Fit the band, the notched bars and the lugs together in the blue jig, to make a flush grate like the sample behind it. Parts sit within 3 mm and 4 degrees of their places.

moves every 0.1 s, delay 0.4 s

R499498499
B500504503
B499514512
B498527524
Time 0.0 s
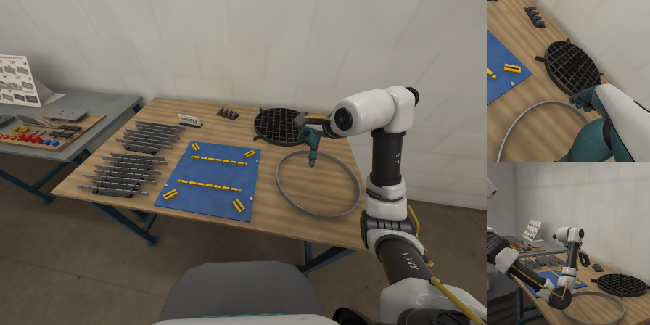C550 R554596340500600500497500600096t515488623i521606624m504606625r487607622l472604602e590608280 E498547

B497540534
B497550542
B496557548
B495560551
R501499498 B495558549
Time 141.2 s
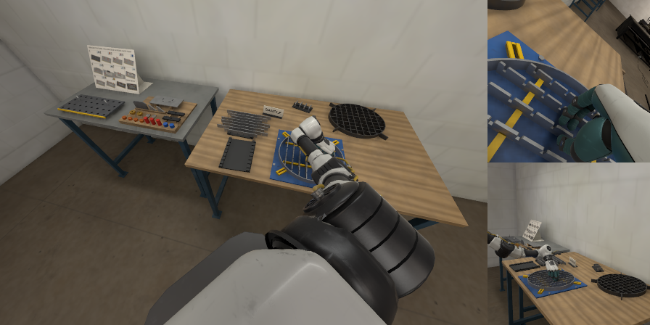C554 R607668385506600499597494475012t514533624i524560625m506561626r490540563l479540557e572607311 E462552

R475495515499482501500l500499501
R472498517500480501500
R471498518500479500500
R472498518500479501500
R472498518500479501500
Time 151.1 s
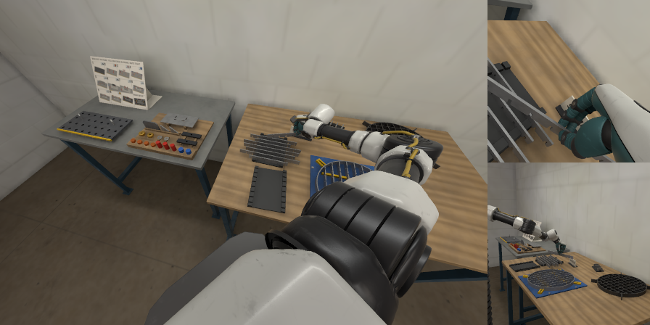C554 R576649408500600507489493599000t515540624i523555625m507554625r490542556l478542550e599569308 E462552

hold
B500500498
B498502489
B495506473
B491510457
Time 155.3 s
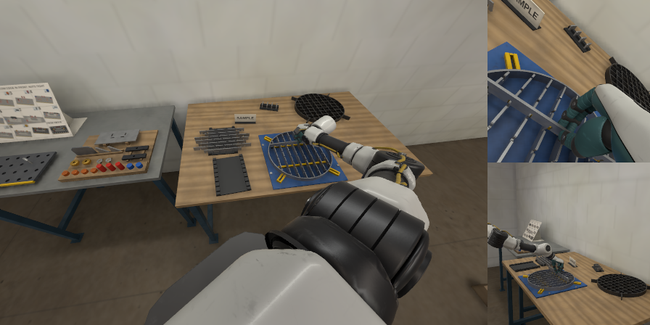C554 R578662406499600505484495599000t515540624i524555625m507554625r490543556l478542550e595590303 E462552

R499502499
R499502499
R499504498
R499505498
R499506498
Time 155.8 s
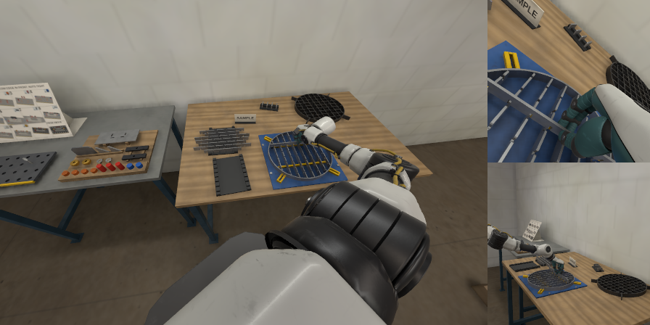C554 R578664406498600505485495599000t515540624i524555625m507554625r490543556l478542550e594592303 E462552

R499506498
R499506498
R499505499
R499503499
R499502499
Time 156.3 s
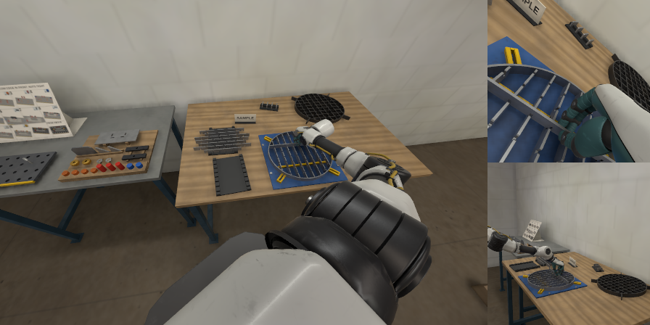C554 R578667406498600505485495599000t515540624i524555625m507554625r490543556l478542550e591596303 E462552

hold
hold
hold
R499498498t500506498i500497499m499496498
Rt499500500i500499500m500499500
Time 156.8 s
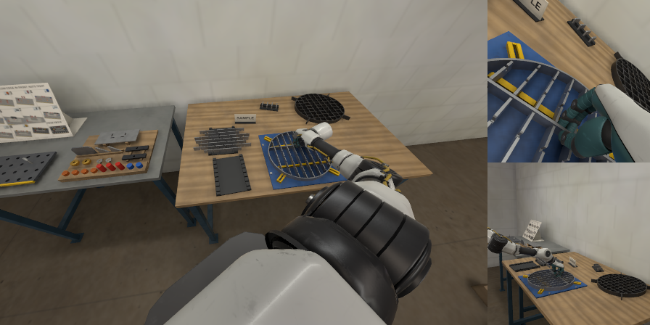C554 R578670406498600505485495599000t515540624i524555625m507554625r490543556l478542550e589599303 E462552

Rt500498500i500502500m500502500
Rt500496500i500504500m500504500
Rt500496500i500505500m500505500
Rt500497500i500503500
R499498499m500502500
hold
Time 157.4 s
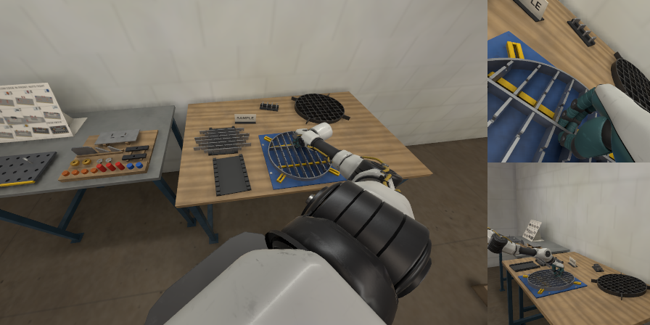C554 R578670406498600505485494599004t515537624i524557625m507556626r490543556l478542550e589599303 E462552

hold
hold
R499493498
R499488499
R498481500
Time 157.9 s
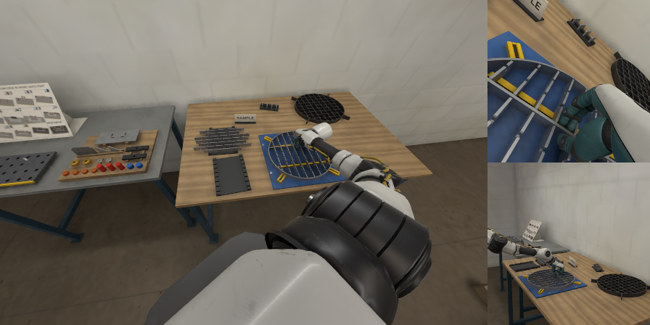C554 R578670406498600505485495599010t515535624i524560625m507560626r490543556l478542550e589599303 E462552

R495478500500501500500m500501500r500499501l500500501
R487479504499504500500t500499500r500498503l500498503
R477484509498507500500r500497504l501497504
R464491516498511500500r500499506l500499504
R456496521498514499500m500499500r500499505l500500503
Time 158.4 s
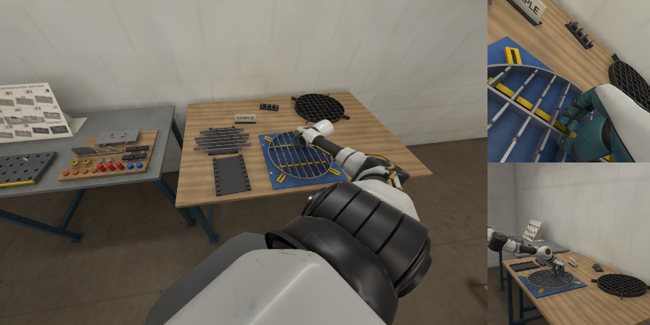C554 R578665407498600505486494599010t515535624i524560625m507560626r490543556l478542551e593594303 E462552

R452499522497515499500r500499503l500500502
R456498520497513499500i500501500r500500502l501500502
R466498515498510499500r500500502
R479498509499506499500l500500502
R491499503500503499500
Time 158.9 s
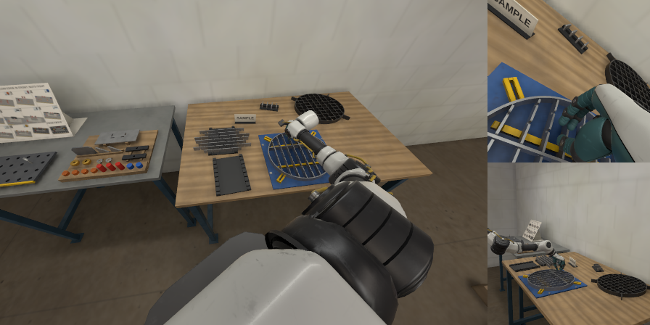C554 R562661415499600502505498600011t515534624i524560625m507560626r490540564l478540556e574607309 E462552

R497498500r500500501
Rl501500501
hold
hold
R500498498 B503501503
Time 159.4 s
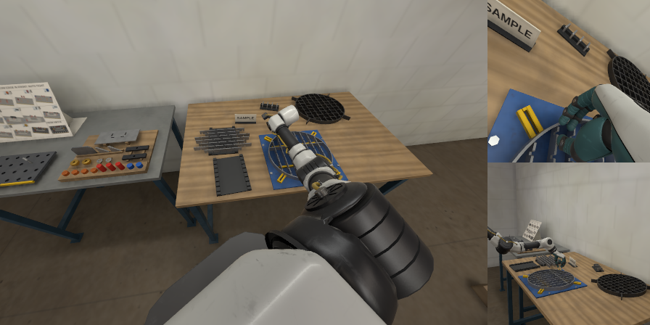C554 R552661419500600500515500599011t515534624i524561625m507560626r490540566l478540558e559610315 E462552

B510504511
B520509523
B529513534
B536516542
B540518547
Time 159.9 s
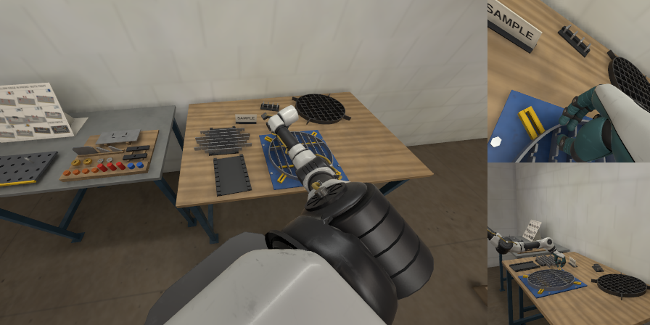C554 R551661420500600500515500599011t515534624i524561625m507560626r490540566l479540559e558611315 E462552

B541518547
B537517543
B531514537
B523510528
B513506515
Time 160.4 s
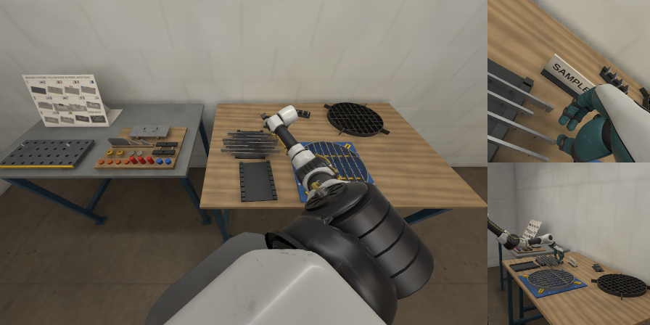C554 R552661419500600500515500599011t515534624i524561625m507560626r490540566l479540559e560611314 E462552

hold
hold
hold
hold
hold
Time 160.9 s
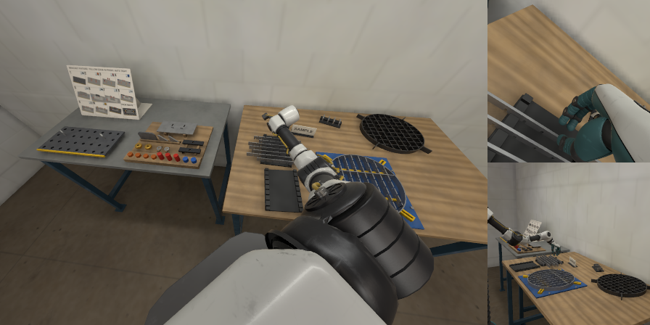C554 R554661419501600500515500599011t515534624i524561625m507560626r490540566l479540559e562610313 E462552

hold
hold
hold
hold
R500500499
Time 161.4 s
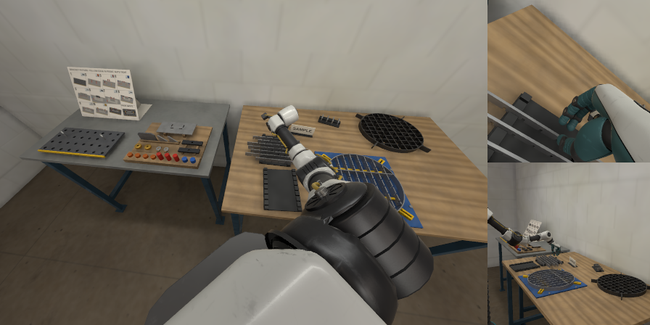C554 R552661419500600500515500599011t515534624i524561625m507560626r490540566l479540559e560610314 E462552

R499504500
R498509500
R498512500
R499514499
R499514499
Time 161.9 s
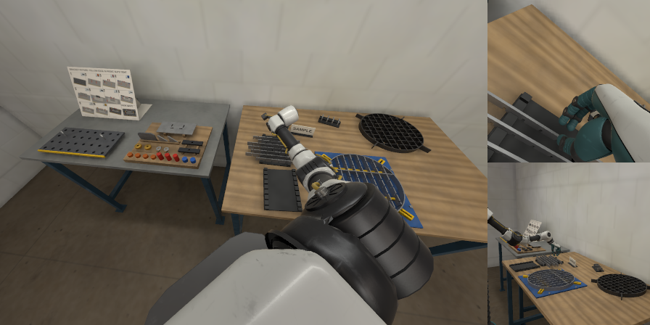C554 R552662420500600500515500599011t515534624i524561625m507560626r490540566l479540559e559611315 E462552

R500511498
R500507498
hold
R499500499
R499498499
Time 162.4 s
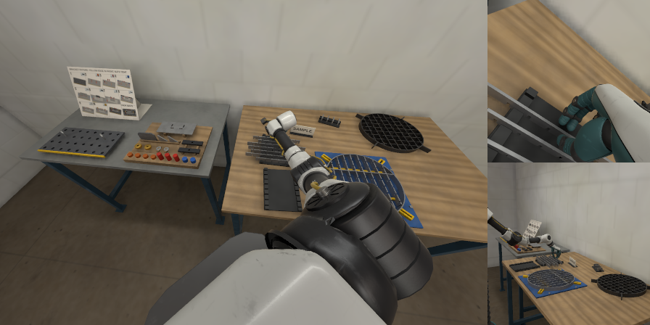C554 R552669420500600500515500599011t515534624i524561625m507560626r490540566l479540559e555611315 E462552

Rt500504500i500495500m499494500
hold
Rt500504500i500494500m500494500
Rt500504500i500494500m500494499
Rt500504500i500495500m500499499
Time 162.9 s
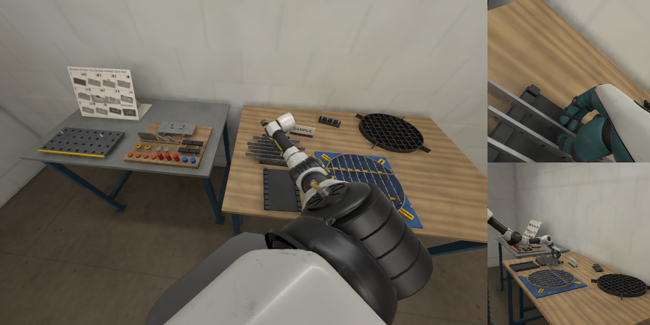C554 R552671420500600500515500599010t515535624i524560626m507559626r490540566l479540559e554612315 E462552

Rt501504499i499498499m500497498r500500499
Rt501510496i498496497m499494497r500500497l500500498
Rt502514494i498494496m499492496
Rr500500497l500500497
Ri499493497m500492496r500500497
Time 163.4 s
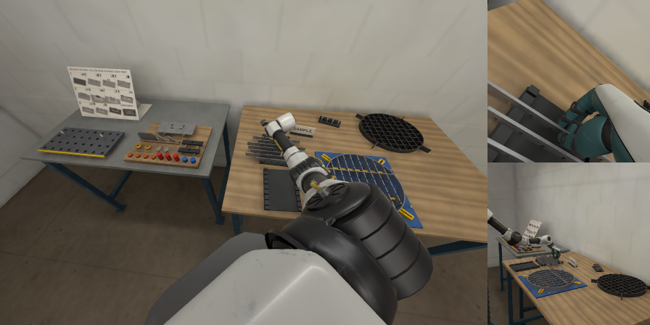C554 R552670420500600500515500599001t515538625i524554626m506554626r490540566l479540559e554612315 E462552

Ri498493498r500500497l501500498
Rr500500497l501501498
hold
Rr500500497l500500498
R500492498
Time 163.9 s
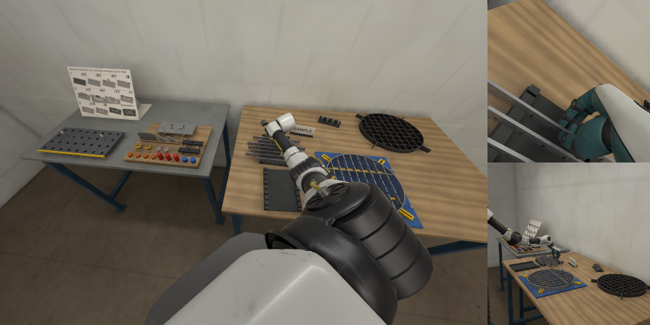C554 R552671420500600500515500599000t515539624i524554625m507553625r490540561l479540556e554612315 E462552

R500487498r499501498l500500498
R500478498
R501474497
R505471495501498500500r500501499l500501499
R511474491501495501500
R521482485501490501500
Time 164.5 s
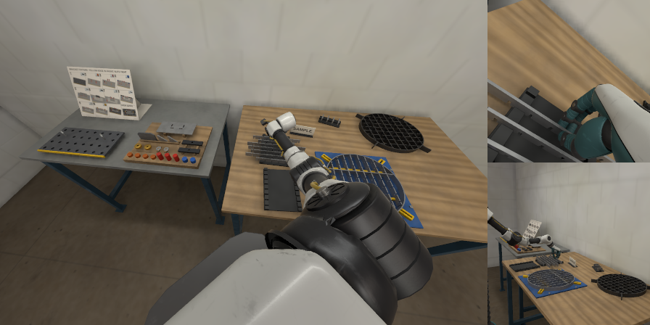C554 R552667420500600500515500599000t515539624i523553625m507553625r490540557l479540552e556611315 E462552

R530489480501486500500t501513495m499493497r500502499
R536494476502483500500
R538496474502482501500
R536497474502482501500
R532497477502484501500
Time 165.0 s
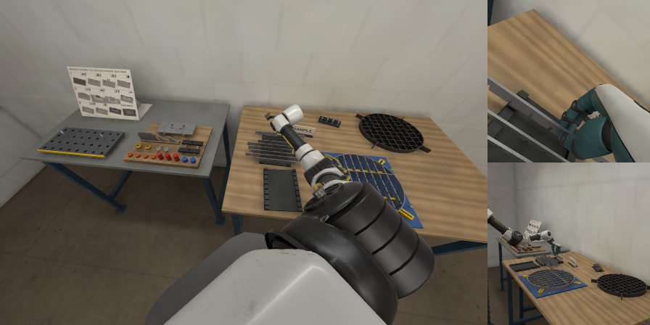C554 R559658415500600502503498600000t515539624i523554625m507553625r490542556l478541551e574607310 E462552

R523497483502489501500
R514496489501493501500
R506496494
hold
hold
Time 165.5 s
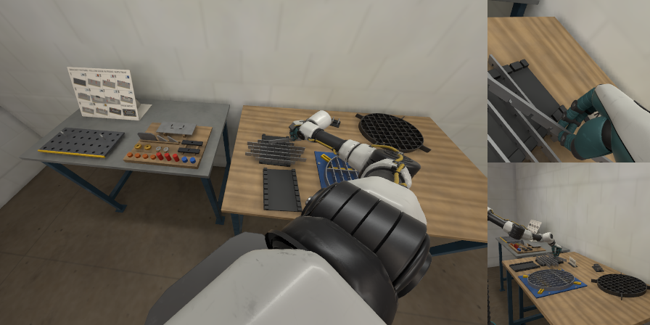C554 R574658405498600505477495597000t515539624i523554625m507553626r490543556l478541551e598582304 E462552

hold
B500499496
B501496484
B501493468
B501489453
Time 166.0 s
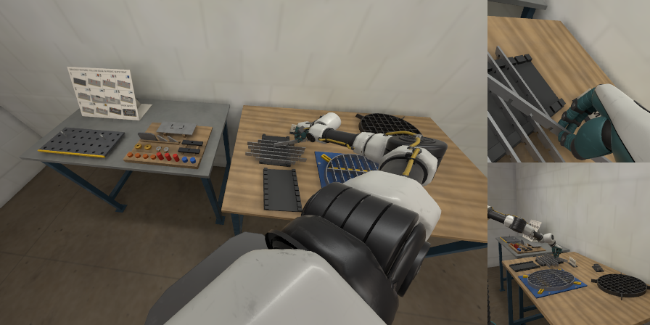C554 R577657404497600505473494596000t515539624i523554625m507553626r490543556l478541551e599577305 E462552

B502486442
B502485434
Rt500513496i499494498 B502484432
B502485435
B501486440
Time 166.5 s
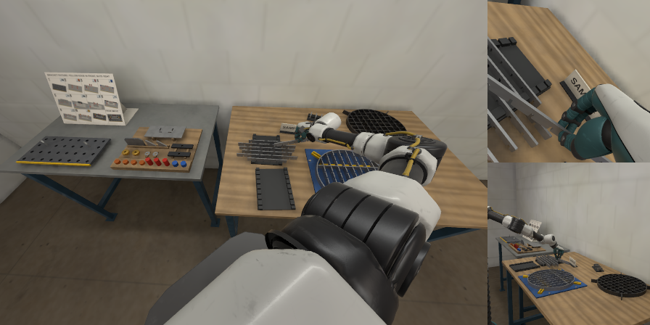C554 R577657404497600505473495596000t515539624i523554625m507553626r490543556l478541551e600578305 E462552

B501489451
B501492466
B501496483
hold
hold
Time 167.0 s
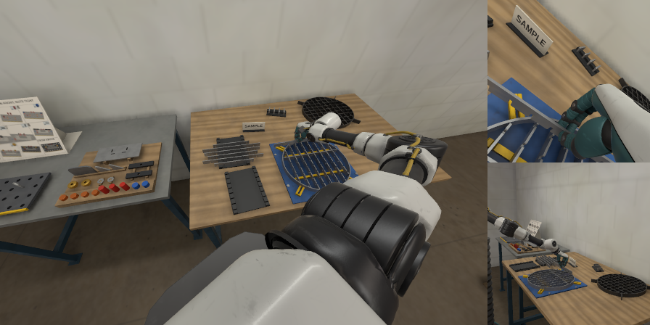C554 R577657404497600505473494596000t515539624i523554626m507553626r490543556l478541551e601577304 E462552

hold
hold
hold
R499500498
R498502498501499500500
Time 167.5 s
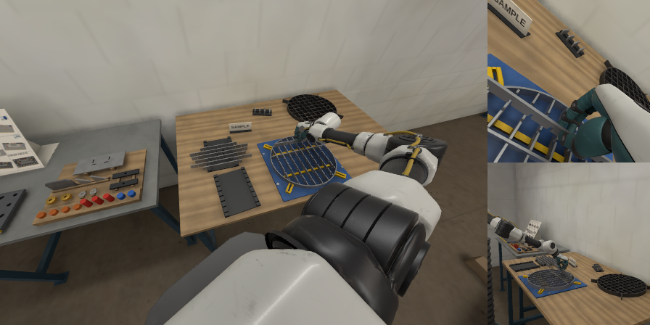C554 R577657404497600505473494596000t515539624i523554626m507553626r490543556l478541551e600577305 E462552

R497505498502498499500
R497507498502498499500
R497507498502498499500
R497505498
hold
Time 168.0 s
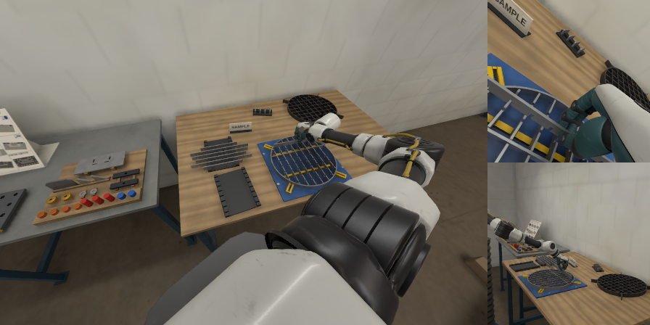C554 R576659404497600506472493596000t515539624i523554626m507553626r490543556l478541551e599581304 E462552

hold
hold
R499498499
R498500499
R498501499
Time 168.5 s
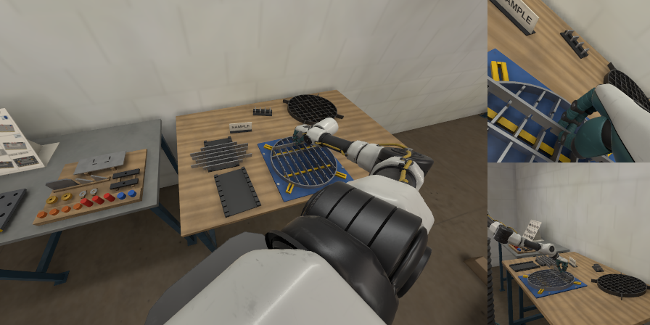C554 R576662404498600508470492595000t515539624i523554626m507553626r490543556l478541551e597586303 E462552

R498501499
R499501499
R499503498
R499504498
R499505498
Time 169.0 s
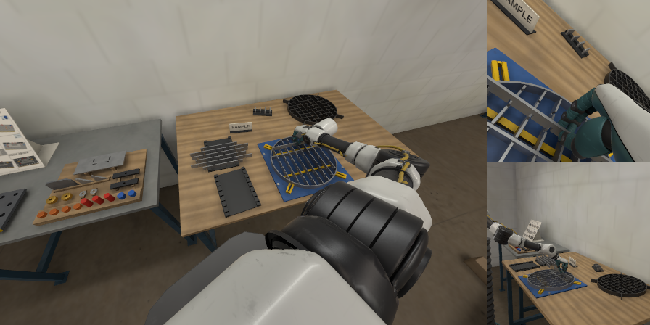C554 R576663404498600508470492595000t515539624i523554626m507553626r490543556l478541551e596588303 E462552

R499505498
R499506498
R499506499
R498505499
R498504498
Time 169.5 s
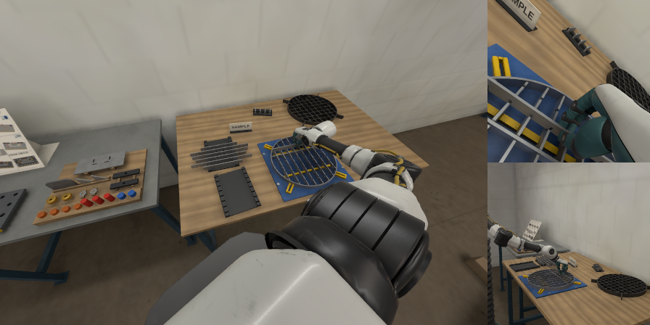C554 R576667404498600508470492595000t515539624i523554626m507553626r490543556l478541551e594592302 E462552

R498502498
hold
R499498499
hold
hold
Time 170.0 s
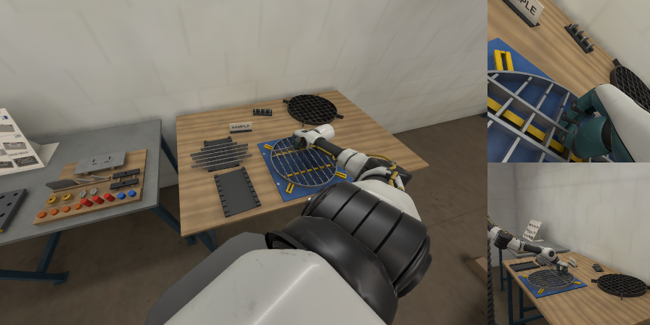C554 R576670404498600508470492595000t515539624i523554626m507553626r490543556l478541551e592596302 E462552

Rt500510496i499496498m499494497
Rt500503499i500499499m500498499
Rt500499500i500501500m500501500
R499498498t500497500i500503500m500503500
Rt500495500i500505500m500505500
Rt500494500i500506500m500507500r500500503l500500503
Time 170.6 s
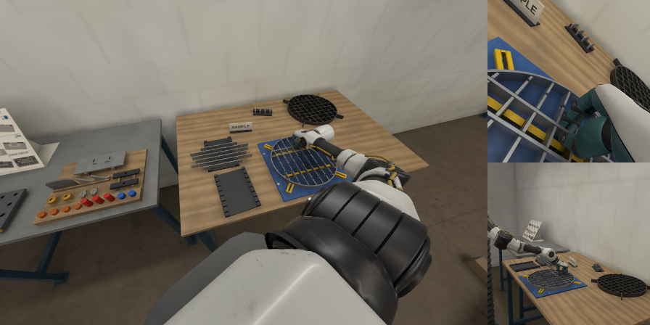C554 R576670404498600508470492595000t515539624i524554625m506553626r490543556l478541551e592596302 E462552

Ri500504500m500505499r500499504l500499503
Rt500494501m500502500r500498507l501498506
Rr500499504
Rt501494501r500501503l500500503
Rt501493501r500500502l500500502
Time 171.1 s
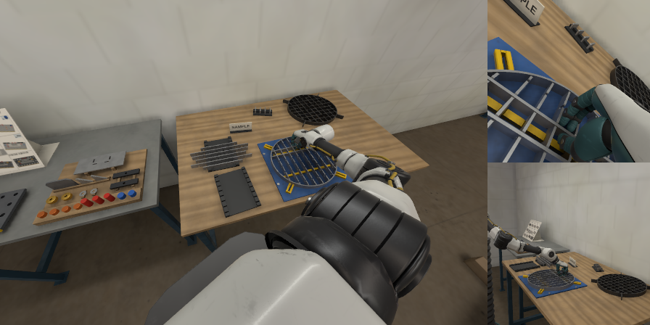C554 R576670404498600508470492595010t515535624i524560625m507561625r490542559l478541553e592596302 E462552

hold
R499499498t500494501
Rt500496501r500499501l500500501
R499496499
R499491498r500499501
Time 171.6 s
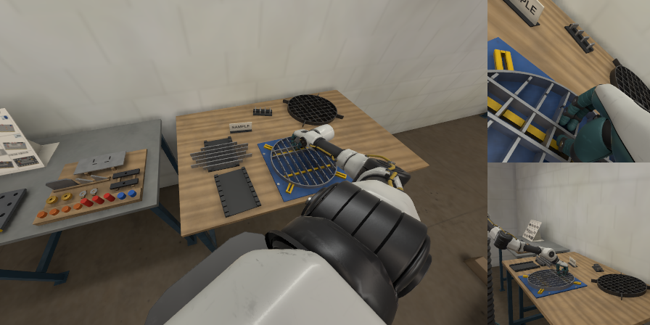C554 R576670404498600508470492595015t515531624i524561625m507561626r490541564l479539559e592596302 E462552

R498484499t500500501
R495477499t500504500
R486477499t500505499
R473482499
R459490499499501500500
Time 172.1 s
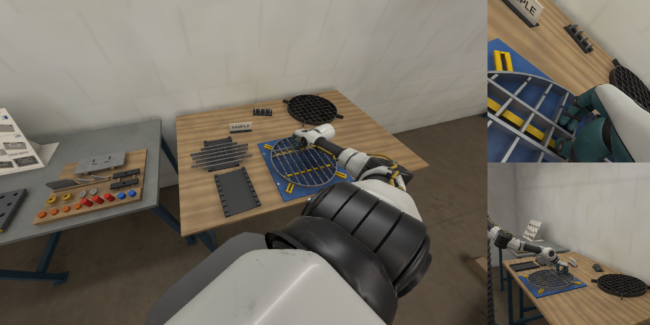C554 R576668404498600508470492595018t515528625i524561625m507561626r490540566l478539560e594594302 E462552

R448495500498501500500
R441497500
R438497501499501499500
R437498501499501499500
R437499501
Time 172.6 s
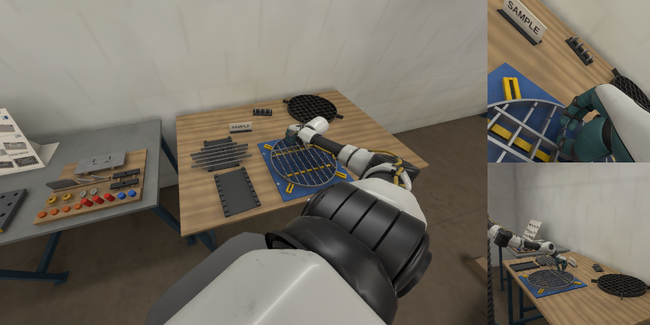C554 R561661404498600506471493595013t515533624i524561625m507561626r490540566l478539560e592596303 E462552

R438499501499501500500
R438498500
R438498500499501500500
R439498500499501499500
R439498501
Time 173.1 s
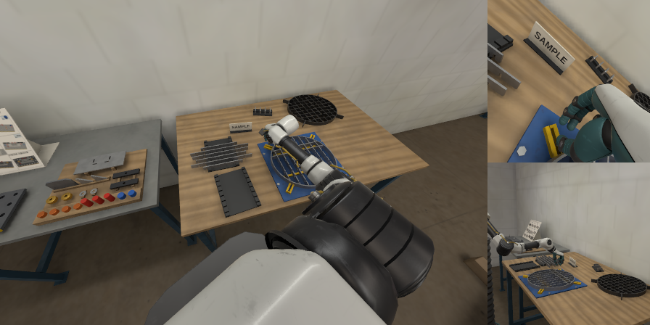C554 R531661405499600505472495596013t515533624i524561625m507561626r490540566l478539560e568616304 E462552

R439498501499501500500
R439498500499501500500
R439498500499501500500
R441499500
R445500500499501500500
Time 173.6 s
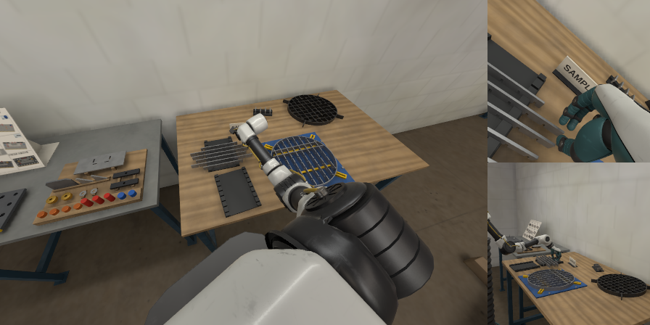C554 R501661406499600502474498596013t515533624i524561625m507561626r490540566l478539560e537622307 E462552

R455502499
R468505499
R483506498
R494502498500500500500
hold
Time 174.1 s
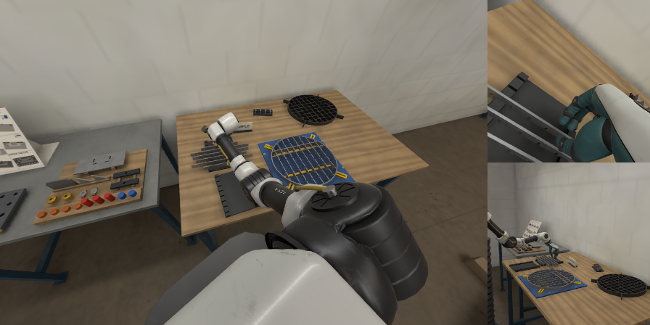C554 R474662407500600500475500597013t515533624i524561625m507561626r490540566l478539560e512615309 E462552

R500498499
hold
hold
hold
hold
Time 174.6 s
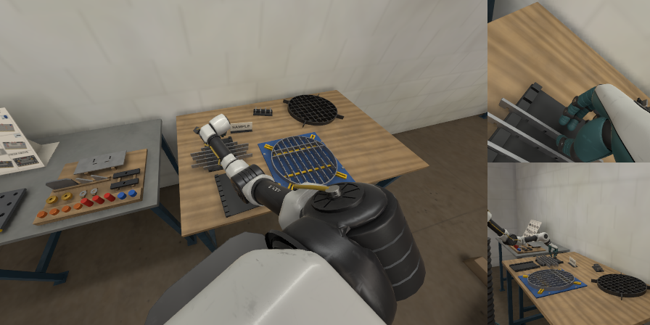C554 R469664406500600500475500597013t515533624i524561625m507561626r490540566l478539560e508614310 E462552

R501498498
hold
R501499499
hold
R500498499
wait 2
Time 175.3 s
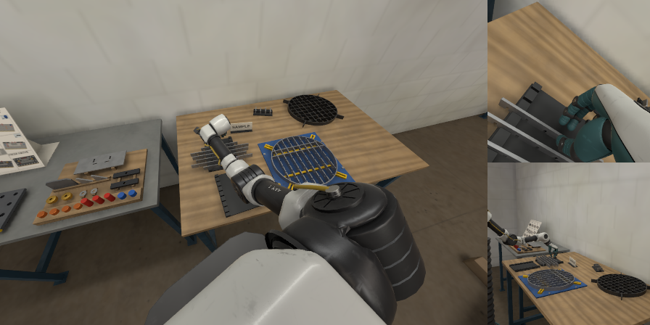C554 R469664406500600500475500597013t515533624i524561625m507561626r490540566l478539560e508614310 E462552

R500501498
R501505499
R500510499
R500512499
R499511498
R500508498
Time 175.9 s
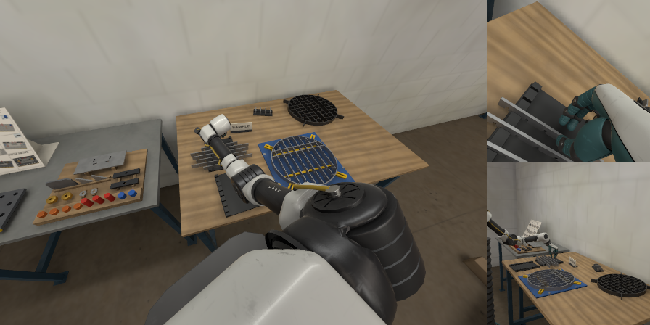C554 R470665407500600500475500597013t515533624i524561625m507561626r490540566l478539560e508614310 E462552

hold
hold
hold
Rt500503500i500495500m500494499
hold
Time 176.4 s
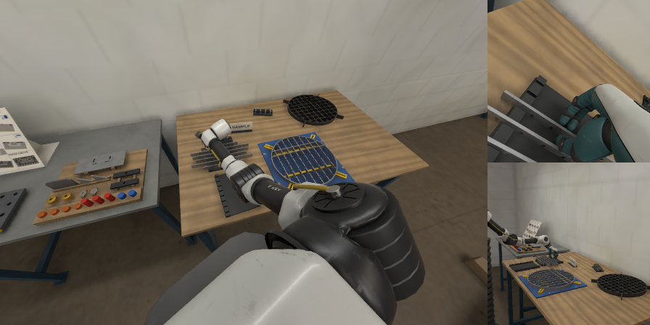C554 R470670407500600500475500597013t515533624i524561625m507561626r490540566l478539560e508613310 E462552

Rt499503501i500495500m500494500
Rt499503500i500495500m500495500
Rt500504500i500495500m499500500
R500499498t500505500i500499500
Rt500501500i500498499m500498499
Rt501506498i499495498m500494498l500500499
